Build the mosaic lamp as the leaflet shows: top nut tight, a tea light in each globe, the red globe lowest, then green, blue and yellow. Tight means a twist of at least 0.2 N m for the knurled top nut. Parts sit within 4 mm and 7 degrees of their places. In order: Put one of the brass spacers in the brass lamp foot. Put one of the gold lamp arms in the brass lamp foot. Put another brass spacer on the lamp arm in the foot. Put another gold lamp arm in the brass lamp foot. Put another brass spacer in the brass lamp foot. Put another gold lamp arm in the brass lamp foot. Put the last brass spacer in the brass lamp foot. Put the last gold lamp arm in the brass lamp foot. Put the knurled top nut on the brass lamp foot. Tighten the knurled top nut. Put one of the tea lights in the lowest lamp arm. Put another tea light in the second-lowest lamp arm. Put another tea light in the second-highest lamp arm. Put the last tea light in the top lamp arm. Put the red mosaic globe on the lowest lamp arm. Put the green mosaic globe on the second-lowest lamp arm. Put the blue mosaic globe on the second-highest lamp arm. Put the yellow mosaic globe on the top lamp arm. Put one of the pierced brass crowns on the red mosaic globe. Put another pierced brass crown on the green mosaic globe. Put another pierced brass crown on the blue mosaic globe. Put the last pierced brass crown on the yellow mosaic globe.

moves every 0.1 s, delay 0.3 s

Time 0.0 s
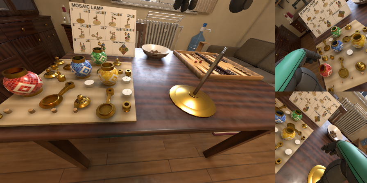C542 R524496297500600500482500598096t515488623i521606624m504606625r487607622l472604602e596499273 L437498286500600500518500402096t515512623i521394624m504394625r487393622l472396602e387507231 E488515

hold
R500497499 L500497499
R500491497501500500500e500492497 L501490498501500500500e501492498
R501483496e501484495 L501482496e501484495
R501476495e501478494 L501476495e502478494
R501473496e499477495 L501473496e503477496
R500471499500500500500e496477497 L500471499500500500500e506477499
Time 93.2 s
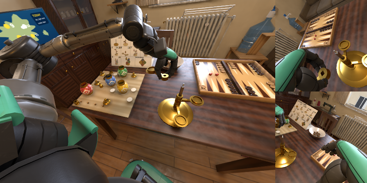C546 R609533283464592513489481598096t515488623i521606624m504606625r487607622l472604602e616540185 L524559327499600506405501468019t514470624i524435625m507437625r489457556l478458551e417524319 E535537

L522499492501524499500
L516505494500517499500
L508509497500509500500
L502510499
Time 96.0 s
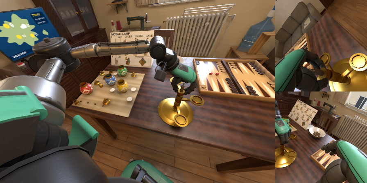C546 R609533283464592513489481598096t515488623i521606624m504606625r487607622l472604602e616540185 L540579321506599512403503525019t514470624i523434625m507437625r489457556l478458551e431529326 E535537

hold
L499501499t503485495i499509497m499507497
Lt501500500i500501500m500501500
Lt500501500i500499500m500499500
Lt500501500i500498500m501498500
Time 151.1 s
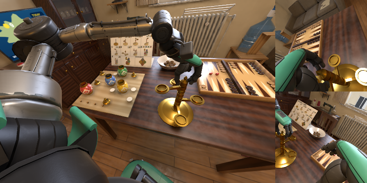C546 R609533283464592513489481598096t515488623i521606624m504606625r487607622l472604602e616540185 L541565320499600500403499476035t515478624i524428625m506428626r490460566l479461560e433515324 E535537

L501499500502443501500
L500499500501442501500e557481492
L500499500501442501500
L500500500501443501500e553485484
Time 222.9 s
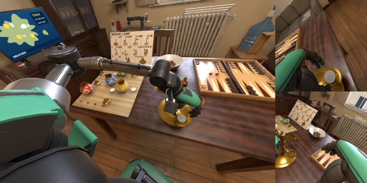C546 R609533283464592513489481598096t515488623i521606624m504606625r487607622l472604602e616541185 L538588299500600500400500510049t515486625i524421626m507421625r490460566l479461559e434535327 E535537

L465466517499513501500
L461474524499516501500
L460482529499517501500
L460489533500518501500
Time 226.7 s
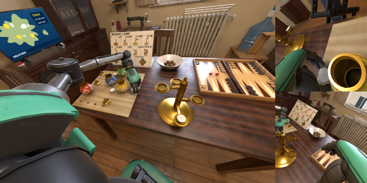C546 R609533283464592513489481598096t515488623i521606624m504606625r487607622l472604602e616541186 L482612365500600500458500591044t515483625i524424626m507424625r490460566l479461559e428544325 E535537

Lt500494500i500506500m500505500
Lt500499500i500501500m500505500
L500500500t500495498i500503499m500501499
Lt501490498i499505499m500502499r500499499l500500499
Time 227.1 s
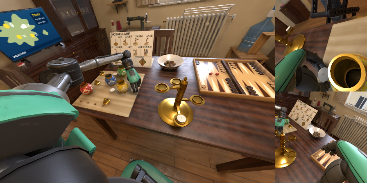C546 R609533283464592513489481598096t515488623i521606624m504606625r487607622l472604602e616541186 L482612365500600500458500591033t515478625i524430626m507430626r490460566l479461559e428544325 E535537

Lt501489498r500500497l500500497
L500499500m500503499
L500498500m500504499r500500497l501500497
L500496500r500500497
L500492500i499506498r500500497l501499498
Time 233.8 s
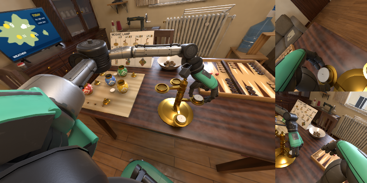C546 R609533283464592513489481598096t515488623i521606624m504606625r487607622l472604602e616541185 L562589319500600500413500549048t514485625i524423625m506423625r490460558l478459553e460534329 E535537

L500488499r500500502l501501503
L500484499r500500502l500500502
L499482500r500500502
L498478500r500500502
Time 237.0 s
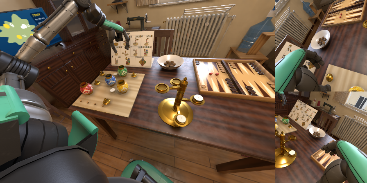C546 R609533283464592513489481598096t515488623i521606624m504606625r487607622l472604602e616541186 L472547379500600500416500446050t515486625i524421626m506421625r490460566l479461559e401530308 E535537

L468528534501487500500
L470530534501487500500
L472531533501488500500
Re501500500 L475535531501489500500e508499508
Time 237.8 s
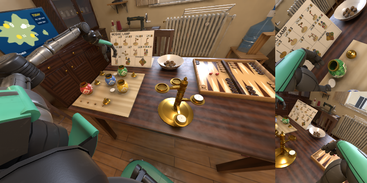C546 R609533283464592513489481598096t515488623i521606624m504606625r487607622l472604602e616540185 L445572407500600499441500419050t515486625i524421626m506421625r490460566l479461559e403531310 E535537

L496548514501497500500
L500540508501498500500
L502530504
L502521501
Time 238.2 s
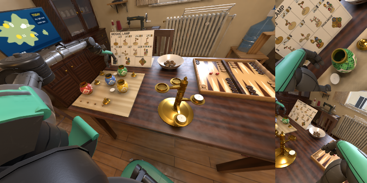C546 R609533283464592513489481598096t515488623i521606624m504606625r487607622l472604602e616540185 L439591416500600499450499413050t515486625i524421626m506421625r490460566l479461559e409533315 E535537

L501515500
hold
L500502500
hold
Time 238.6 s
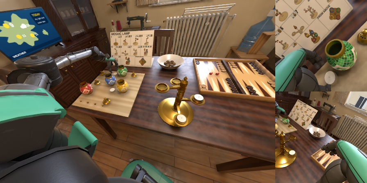C546 R609533283464592513489481598096t515488623i521606624m504606625r487607622l472604602e616540185 L439604418500600500451500413050t515486625i524421626m506421625r490460566l479461559e413537318 E535537

hold
L500507499
L500513499
L500515500
L500513500
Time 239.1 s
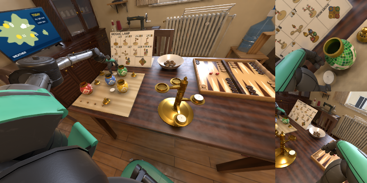C546 R609533283464592513489481598096t515488623i521606624m504606625r487607622l472604602e616540185 L439605418500600500451500413050t515486625i524421626m506421625r490460566l479461559e413538318 E535537

L500508500
hold
hold
hold
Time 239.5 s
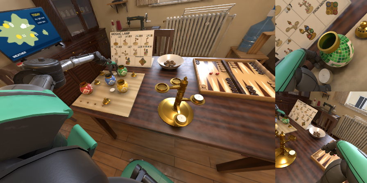C546 R609533283464592513489481598096t515488623i521606624m504606625r487607622l472604602e616540185 L439611418500600500451500413050t515486625i524421626m506421625r490460566l479461559e415540318 E535537

Lt500495500i500505500m500505500
L500500499
Lt500495500i500505500m500505500
Lt500495500i500506500m500505500
Lt500495500i500506500m500505500
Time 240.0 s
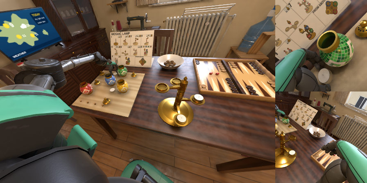C546 R609533283464592513489481598096t515488623i521606624m504606625r487607622l472604602e616540185 L439611418500600500451500413044t515483625i524424626m506424625r490460566l479461559e415540319 E535537

Lt500495500i500506500m500505500
Lt500499500i500506500m500502500
Lt500495499i500502499
Lt501490498i499503499m500503499r500499498l500500498
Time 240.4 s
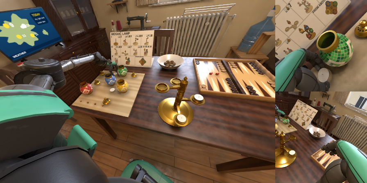C546 R609533283464592513489481598096t515488623i521606624m504606625r487607622l472604602e616540185 L439611418500600500451500413033t515478625i524430626m506430626r490460566l479461559e415540319 E535537

Lt501489498r500500497l501500497
L500499500t501492498
L500498500r500500497l501499497
L500495500i500505499r500500497
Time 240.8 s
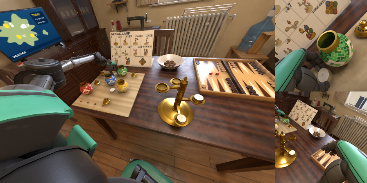C546 R609533283464592513489481598096t515488623i521606624m504606625r487607622l472604602e616540185 L439611418500600500451500413031t515477625i524431626m506431626r490459564l478461558e415540319 E535537

L500492500l500500498
L500488500r500500497l500500498
L500485499m500504498l500500498
L500485499t501492499r499499498l500499498
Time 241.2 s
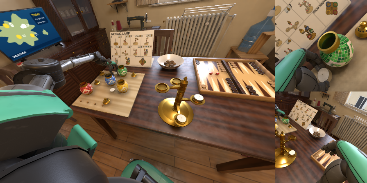C546 R609533283464592513489481598096t515488623i521606624m504606625r487607622l472604602e616540185 L439610418500600500451500413031t515477624i524431626m506430626r491460561l479460555e415540318 E535537

L500486500
L500490500r500499499l500499499
Lt501491498r500499499l500499499
L500498499r500499499
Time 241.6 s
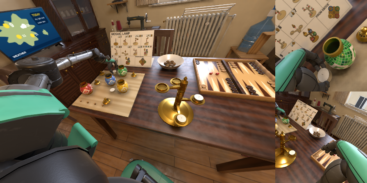C546 R609533283464592513489481598096t515488623i521606624m504606625r487607622l472604602e616540185 L439604418500600500451500413031t515477624i524431626m506431625r490459558l479460552e413538318 E535537

Lr500499499
hold
L499496500i499505499m500504499r500499499
L499489500t501490499
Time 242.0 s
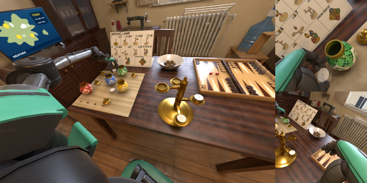C546 R609533283464592513489481598096t515488623i521606624m504606625r487607622l472604602e616540185 L439602418500600500451500413031t515477624i524431626m506431625r490458557l478458551e412537317 E535537

L500478498t501490498
L501468494
L504461488500501500500
L509458480
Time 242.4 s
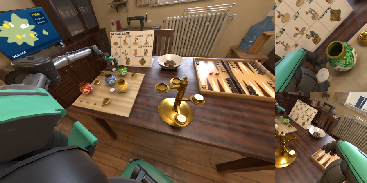C546 R609533283464592513489481598096t515488623i521606624m504606625r487607622l472604602e616540185 L439598417500600500451500413031t515477624i524431626m506431625r490457556l478458551e411536316 E535537

L515459474500502500500
L522464469500503500500
L528471466499503500500
L532476465499503500500
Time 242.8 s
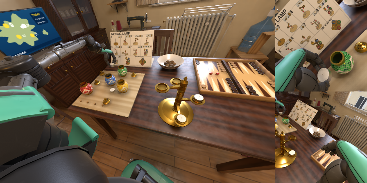C546 R609533283464592513489481598096t515488623i521606624m504606625r487607622l472604602e616540185 L442583411500600500450500413031t515477624i524431626m506431625r490457556l478458551e406534312 E535537

L535479464499504499500
L538483463499504500500
L539487463499504500500
L541489464499504500500
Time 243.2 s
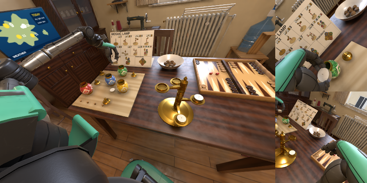C546 R609533283464592513489481598096t515488623i521606624m504606625r487607622l472604602e616540185 L454571397500600501447501415031t515477624i524431626m506431625r490457556l478458551e399533305 E535537

L541491465499504499500
L541492466499504500500
L542493468499504500500
L543494469499504500500
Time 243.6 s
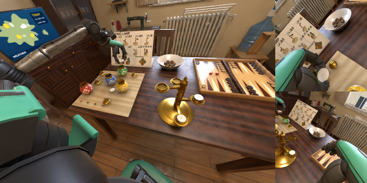C546 R609533283464592513489481598096t515488623i521606624m504606625r487607622l472604602e616540185 L470565382500600501442500418031t515477624i524431626m506431625r490457556l478458551e397533303 E535537

Re500500499 L543495469499504500500i499506498e513492513
L543496469500504500500e515490515
L544496470500504499500e518489516
L545500470499504499500e522490518
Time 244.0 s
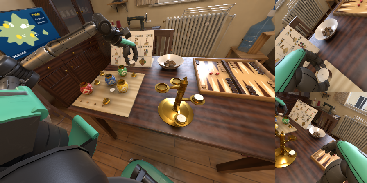C546 R609533283464592513489481598096t515488623i521606624m504606625r487607622l472604602e616540185 L488563368499600500438500422031t515477624i524431626m506431625r490457556l478458551e400532307 E535537

L545499472500504500500
L546501473500504500500
L547502474500504499500
L547504476499504499500e536488518
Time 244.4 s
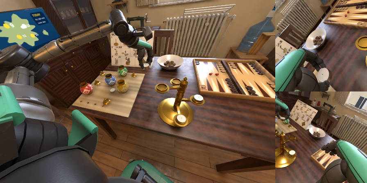C546 R609533283464592513489481598096t515488623i521606624m504606625r487607622l472604602e616540185 L507562356500600500433500425031t515477624i524431625m506431625r490457556l478458551e408528314 E535537

L547506479500504500500
L547509483500504500500
L540513488
L529515496500501499500
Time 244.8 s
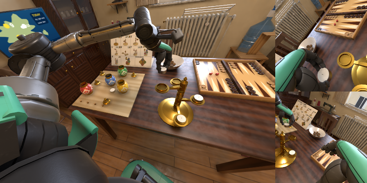C546 R609533283464592513489481598096t515488623i521606624m504606625r487607622l472604602e616540185 L527564345500600500429499429031t515477624i524431625m506431625r490457556l478458551e422524322 E535537

L516516500
L506513501
L500510500
L499508500
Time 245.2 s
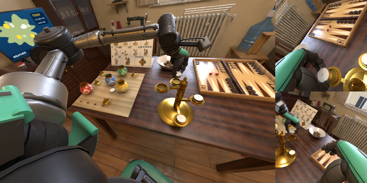C546 R609533283464592513489481598096t515488623i521606624m504606625r487607622l472604602e616540185 L542569341499600499427499432031t515477624i524431625m506431625r490457556l478458551e437522327 E535537

L499506500
hold
L500500500
hold
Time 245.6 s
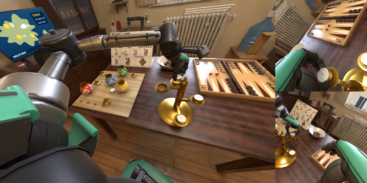C546 R609533283464592513489481598096t515488623i521606624m504606625r487607622l472604602e616540185 L543574341500600500427500432031t515477624i524431625m506431625r490457556l478458551e439524328 E535537

hold
L500502500501501500500
L500504500
L500505500
L500505499
L500506499
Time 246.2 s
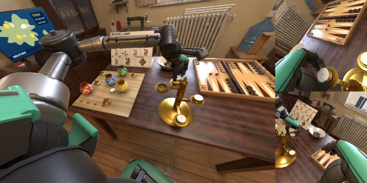C546 R609533283464592513489481598096t515488623i521606624m504606625r487607622l472604602e616540185 L543575341500600500426500432031t515477624i524431625m506431625r490457556l478458551e439525328 E535537

L500505500
L500503500
hold
hold
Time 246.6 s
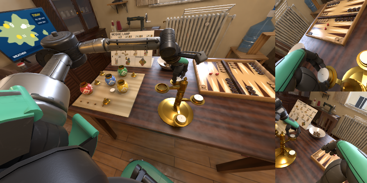C546 R609533283464592513489481598096t515488623i521606624m504606625r487607622l472604602e616540185 L543577341500600500426500432031t515477624i524431625m506431625r490457556l478458551e439526328 E535537

hold
hold
L499501499
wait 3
Lt500495499i499503499m500502499
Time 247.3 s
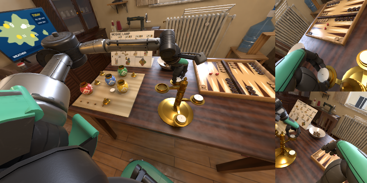C546 R609533283464592513489481598096t515488623i521606624m504606625r487607622l472604602e616540185 L543578341500600501426500432030t515477624i524431625m506431625r490457556l478458551e439526328 E535537

Lt500499500i500500501m500500501
Lt500501500i500499500m500499500
Lt500501500i500498500m500498500
Lt500502500m500497500
Lt500503500i500497500m500496501
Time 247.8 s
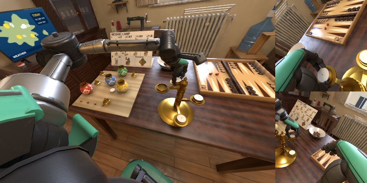C546 R609533283464592513489481598096t515488623i521606624m504606625r487607622l472604602e616540185 L543578341500600501426500432032t515478624i524431625m506431625r490457556l478458551e439526328 E535537

Lt500507500i500493500m500491501r500500503l500501501
Lt500505500i500493500m500489501r500501504l500502505
Lr500502507l500501504
Lm501499500l500501502
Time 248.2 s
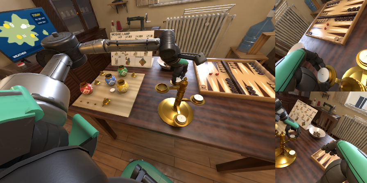C546 R609533283464592513489481598096t515488623i521606624m504606625r487607622l472604602e616540185 L543578341500600501426500432036t515480624i524428625m506429624r490457556l478458551e439526328 E535537

Lr499500503l500500502
Lm500502500r500500502
L500496500r500500502
L500491500l501500502e499492499
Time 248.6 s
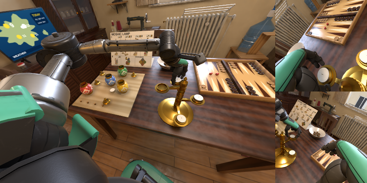C546 R609533283464592513489481598096t515488623i521606624m504606625r487607622l472604602e616540185 L543578341500600500426500432049t515485624i524422625m506419625r490459563l478460555e439526328 E535537

L497486501r500501501e497491498
L491482502500499500500
L479483505500498500500l500501501
L464488509500496500500
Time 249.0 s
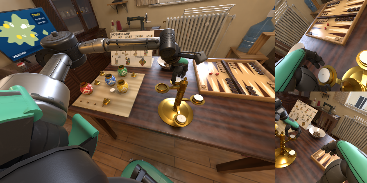C546 R609533283464592513489481598096t515488623i521606624m504606625r487607622l472604602e616540185 L543576341500600500426500432049t515485624i524422625m506421625r490459565l478460557e439525328 E535537

L452493512500495500500
L447497513499495500500
L446500514499496500500
L447502514500496501500
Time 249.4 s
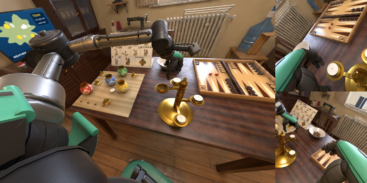C546 R609534283464592513489481598096t515488623i521606624m504606625r487607622l472604602e616541185 L534571343500600501429500430049t515485624i524421625m506421625r490460566l478461559e430524326 E535537

L447504514500495501500
L447505514500495501500
L447507514500495500500
L447508514500495500500
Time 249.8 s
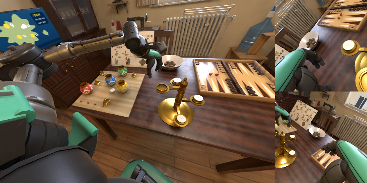C546 R609534283464592513489481598096t515488623i521606624m504606625r487607622l472604602e616541185 L512570349500600500433501425049t515485624i524421625m506421625r490460566l478461559e411529316 E535537

L448510514499495501500e474513466
L448511514499496501500e478514468
L448514513500496500500e480514468
L449515514500495500500e483510469
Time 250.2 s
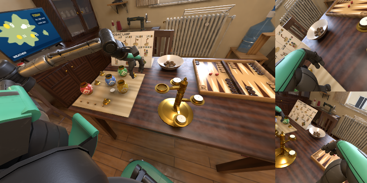C546 R609534283464592513489481598096t515488623i521606624m504606625r487607622l472604602e616541185 L489573355501600501439501421049t515485624i524421625m506421625r490460566l478461559e396534302 E535537

L450518513500495500500e487508473
L452522512500496501500e489506475
L455528511500496501500e491506478
L460535510500496500500e494505483
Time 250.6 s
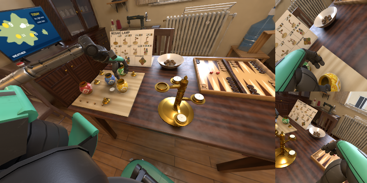C546 R609532282464592513489481598096t515488623i521606624m504606625r487607622l472604602e616540185 L467577361500600500445500417049t515485624i524421625m506421625r490460566l478461559e387538288 E535537

L469538508500497500500e497503490
L481537505e499501497
L490532502
L496524500
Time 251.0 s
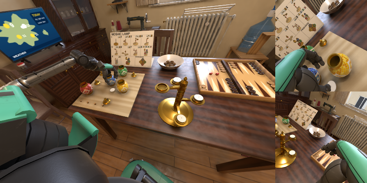C546 R609533283464592513489481598096t515488623i521606624m504606625r487607622l472604602e616540185 L448590366500600500450500414049t515485624i524421625m506421625r490460566l478461559e384541279 E535537

L499514500501499500500
hold
hold
hold
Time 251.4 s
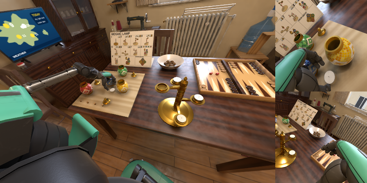C546 R609533283464592513489481598096t515488623i521606624m504606625r487607622l472604602e616540185 L442604367500600500451500413049t515485624i524421625m506421625r490460566l478461559e383541278 E535537

hold
hold
hold
L501499501
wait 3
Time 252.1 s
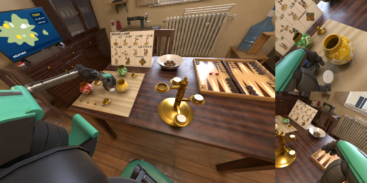C546 R609533283464592513489481598096t515488623i521606624m504606625r487607622l472604602e616540185 L442605367500600500451500413049t515485624i524421625m506421625r490460566l478461559e383541278 E535537

L500507500
L500513500
L500515499
L499513499
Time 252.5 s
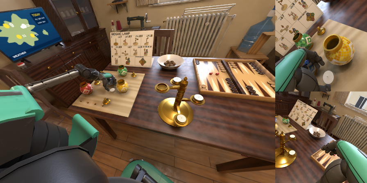C546 R609533283464592513489481598096t515488623i521606624m504606625r487607622l472604602e616540185 L443605368500600500451500413049t515485624i524421625m506421625r490460566l478461559e384541278 E535537

L499508499
hold
L500500500
hold
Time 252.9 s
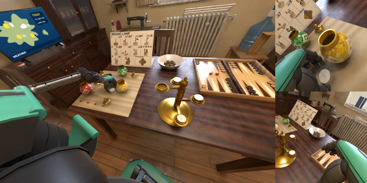C546 R609533283464592513489481598096t515488623i521606624m504606625r487607622l472604602e616540185 L443611368500600500451500413049t515485624i524421625m506421625r490460566l478461559e384541280 E535537

Lt500497500i500503500m500503500
Lt500495500i500505500m500505500
Lt500495500i500505500m500505500
Lt500496500i500505500m500505500
Lt500496500i500505500m500505500
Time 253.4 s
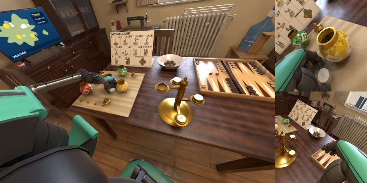C546 R609533283464592513489481598096t515488623i521606624m504606625r487607622l472604602e616540185 L443611368500600500451500413046t515484624i524423625m506423625r490460566l478461559e384541280 E535537

Lt500496500i500505500m500505500
Lt500496500i500505500m500505500
Lt500499500i500501500m500501500
Lt500494499i499502499m500502499
